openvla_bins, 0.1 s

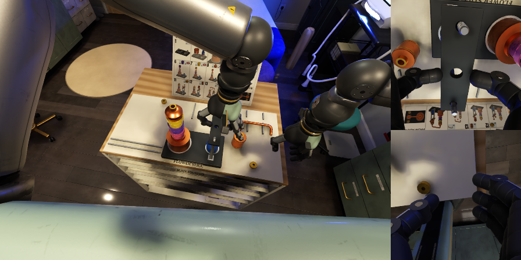R 314 71 573, 0 53 85, 97 22 -13, 40, tips 0 -30 144, 23 28 146, 0 28 146, -23 28 147. L 71 -10 544, -9 52 85, -98 -20 2, 29, tips 0 25 129, 23 -84 143, 0 -22 131, -23 -84 143. Base. Head 3 58. Camera 1515, 0 -53 -85

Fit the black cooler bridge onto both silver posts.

128 128 128 128 128 128 80 128 128 128 128 128 128 128 128 128 128 128 128 128 128 128 128 128 128 29 128 131 130 128 129 129 128 122 132 128 128 128 128 128 128 128 128
